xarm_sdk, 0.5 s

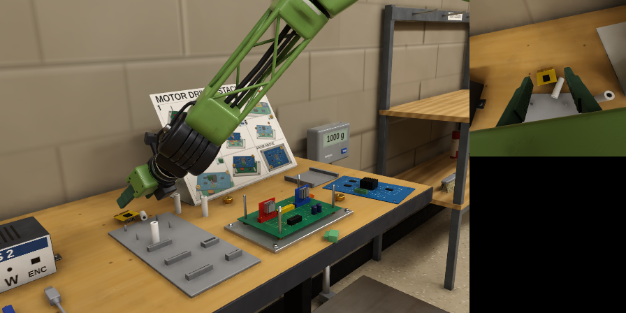R 1196 205 856, 77 -21 -60, -26 -97 0, 59. Base. Camera 649 840 1157, 41 -88 -26, -91 -41 -5
arm.set_servo_cartesian([1195.7, 204.8, 855.9, 179.9, -53.2, -15.1])
arm.set_gripper_position(482)
base.move(0.0, 0.0, 0.0)

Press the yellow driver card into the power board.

arm.set_servo_cartesian([1216.1, 207.7, 843.6, 180.2, -58.0, -14.8])
